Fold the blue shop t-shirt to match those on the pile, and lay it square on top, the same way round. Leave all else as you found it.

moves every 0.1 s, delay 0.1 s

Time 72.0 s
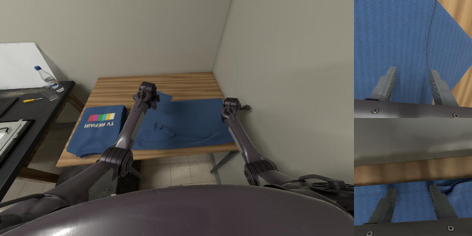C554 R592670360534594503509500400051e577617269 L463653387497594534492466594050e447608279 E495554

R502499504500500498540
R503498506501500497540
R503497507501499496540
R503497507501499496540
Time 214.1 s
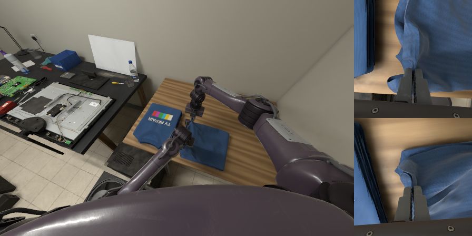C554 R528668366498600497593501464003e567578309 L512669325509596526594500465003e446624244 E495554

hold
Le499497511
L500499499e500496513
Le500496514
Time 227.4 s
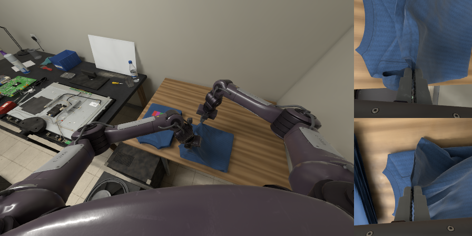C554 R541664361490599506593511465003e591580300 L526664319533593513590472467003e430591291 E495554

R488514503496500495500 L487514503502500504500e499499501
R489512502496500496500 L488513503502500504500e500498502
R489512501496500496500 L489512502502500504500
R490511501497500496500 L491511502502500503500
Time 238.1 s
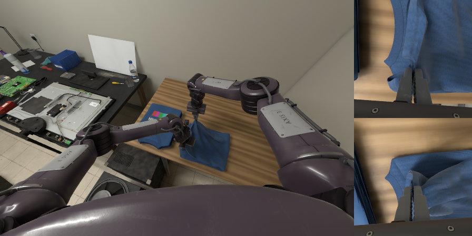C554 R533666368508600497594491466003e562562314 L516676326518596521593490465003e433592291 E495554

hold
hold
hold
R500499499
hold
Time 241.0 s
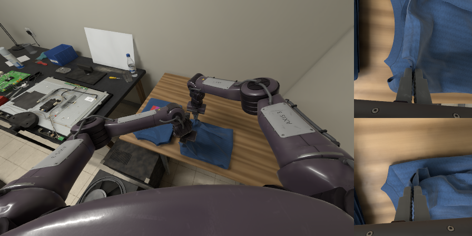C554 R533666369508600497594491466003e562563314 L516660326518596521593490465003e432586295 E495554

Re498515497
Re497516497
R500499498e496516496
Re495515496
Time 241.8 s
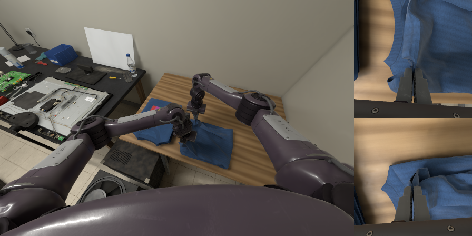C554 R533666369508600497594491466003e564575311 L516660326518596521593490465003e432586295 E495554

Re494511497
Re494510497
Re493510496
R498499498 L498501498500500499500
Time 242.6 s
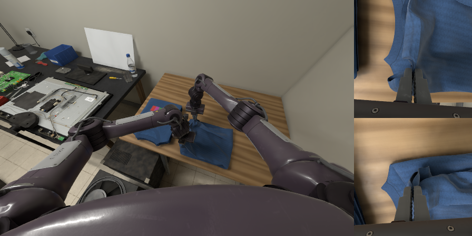C554 R531667368510599495593489466003e559581309 L515663326520596519593487466003e429587294 E495554

R492505497498500497500 L493512495498500498500
R492504501499500497500e465490501 L493512497498500497500
R492504501499501497500e468491499 L493512498498500497500
R491509493497500497500e478496498 L492513499498500497500
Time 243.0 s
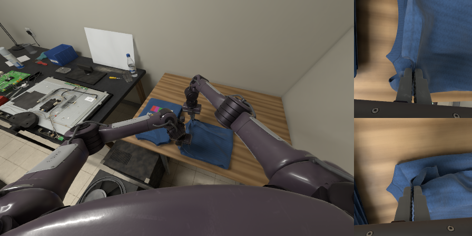C554 R528669370514599493593484466003e547577309 L513668324523596516593483466003e426590291 E495554

R491511493497500497500e489503497 L493513500498500497500
R493510495497500497500e495507496 L494512501498500497500
R496508496497500497500e498509496 L496510500498501497500
R499506496498501498500e499509496 L499508499499500497500
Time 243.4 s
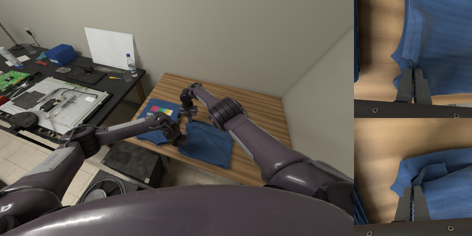C554 R524674368519597486591477467003e541578308 L509674325528595512591477467003e422592289 E495554

R502505496e501510496 L502507498
R505503496e505510497 L504506497500500500500
R507503495e507510497 L506504497
R508503495e507509497 L507503497
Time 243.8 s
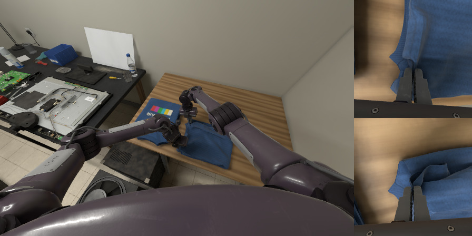C554 R525677367520597485591476466003e542581307 L510677324530595511591475467003e422593288 E495554

R508502495e507508497 L507502496
R505500495e505506498 L505501497
L502500498
R501498497
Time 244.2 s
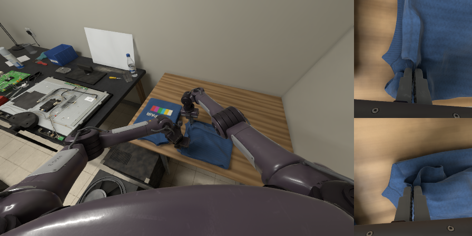C554 R527678367520597485591476466003e545585305 L513678324530595511591476467003e424594288 E495554

hold
hold
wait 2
R501497496
hold
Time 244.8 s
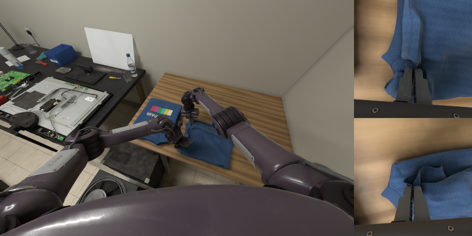C554 R528678367520597485591476466003e545586305 L513678323530595511591476467003e424594288 E495554

hold
hold
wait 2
L500498499
R500497497e500504501 Le500503503
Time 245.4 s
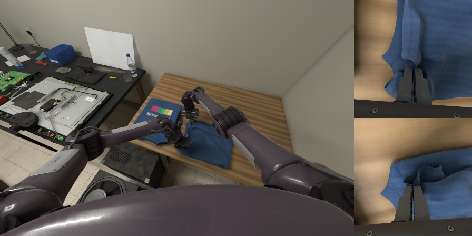C554 R528678366520597485591476466003e546586305 L513678323530595511591476467003e424594288 E495554

Re502509502 Le499507504
Re502511503 Le499510504
R501498498e501510503 Le499511504
Re500510503 Le499511503
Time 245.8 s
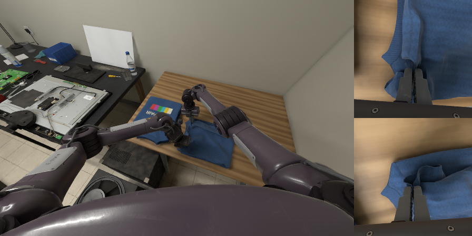C554 R528672366520597485591476466003e547584306 L513673323530595512591476467003e424591289 E495554

Re500509503 L500499499e500510503
Re499506503 L500500499e500508503
R501499497 Le501506502
hold
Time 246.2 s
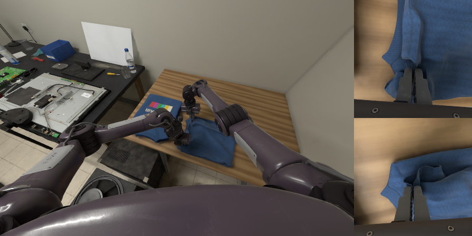C554 R528666366520597485591476466003e548583307 L513667324530595512591476467003e423590290 E495554

hold
hold
hold
R500500497 L503500497500500501500
R500500498501500501500 L506501496
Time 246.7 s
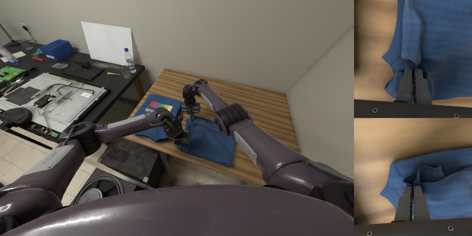C554 R528666366520597485591476466003e547583307 L513666324530595511591476467003e423590290 E495554

R501501498501500502500 L508501496501500502500
R501502498501500503500 L509501496501500503500
R500502498501500503500 L510500496501501503500
R501502498501500502500 L509500495501500502500
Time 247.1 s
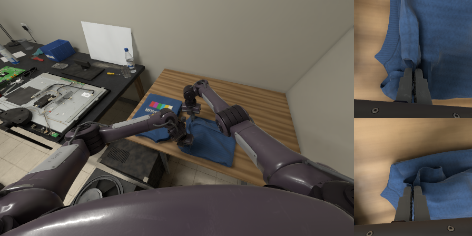C554 R528667367517597486592479466003e549585306 L516667322527596512592479466003e427590291 E495554

R501501498501499502500 L507500496501500502500
R500500498501499502500 L506501496501500502500
hold
hold
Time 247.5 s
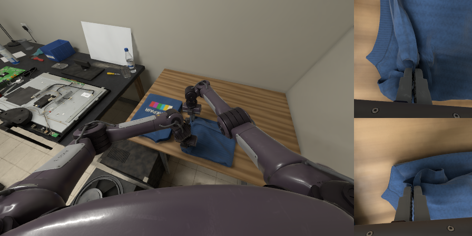C554 R528668367514598487593482466003e551587306 L520667321523596513592482466003e432591292 E495554

hold
L500499499
hold
R500499498
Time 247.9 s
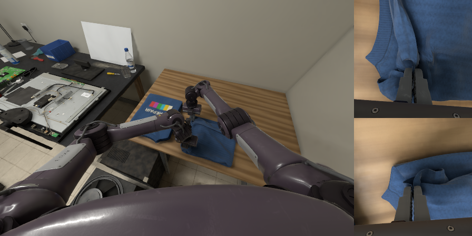C554 R528668367514598487593482466003e551587306 L520667321523596513592482466003e432591292 E495554

hold
R499499498
hold
hold
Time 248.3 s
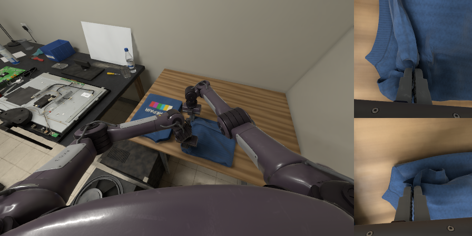C554 R528668367514598487593482467003e550587306 L520667321523596513592482466003e432591292 E495554

R500498497501501500533 L499499500500500501539
R500498497501501501500 L498498502501500501500
R499498498500500502500 L496498504501500501500
R498498498501500502500 L494499505501500502500
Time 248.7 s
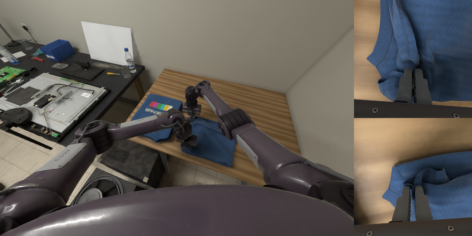C554 R528668367513598488592483466007e551587305 L520667321523596514593483466003e433590292 E495554

R495499498501500503500 L493500507500500503500
R495500498501501503500 L492501509
R495500498501501503500 L492501510500501502500
R495501497501500502500 L492501508
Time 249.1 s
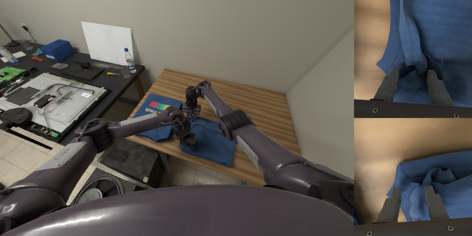C554 R526668367509599489593488465036e552588305 L516667326519597514593487466042e433589293 E495554

L496500504500500501500
hold
hold
hold
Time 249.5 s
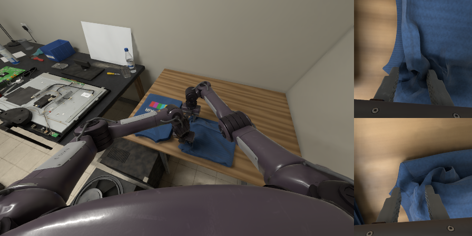C554 R525669367508599490593489465036e552590304 L515668327518597514593488465042e433588294 E495554

R499500498 L499501499
R499503497 L498505499
R499503497 L497508499
R500502497 L498507499
R500502497 L499506499
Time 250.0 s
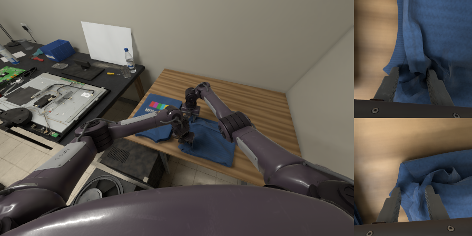C554 R525670367508599490593489465036e552590304 L515670327518597514593488465042e433589293 E495554

R500503497
hold
hold
R500501498 L499501499
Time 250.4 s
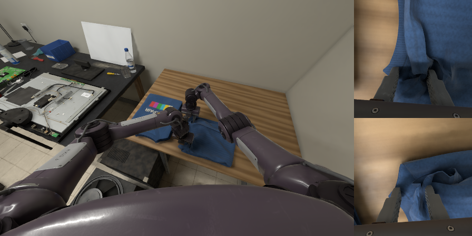C554 R525671367508599490593489465036e552590304 L514671328518597514593488465042e433590293 E495554

hold
L500502499
R500501498
R500502498
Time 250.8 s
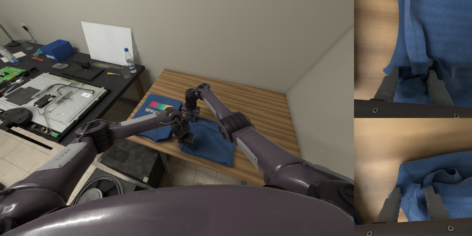C554 R525672367508599490593489465036e552590304 L515672328518597514593488465042e433590293 E495554

hold
hold
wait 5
R500501497500500501492 L499502499500500500492
R500502497
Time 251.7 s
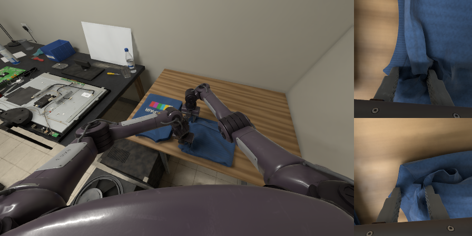C554 R525672367508599490593489465036e552590304 L515672328517597514593488465042e433590293 E495554

R500502498500500500492 L500502499500500500492
hold
R500502497 L499501499500500499492
R500502497500500501500
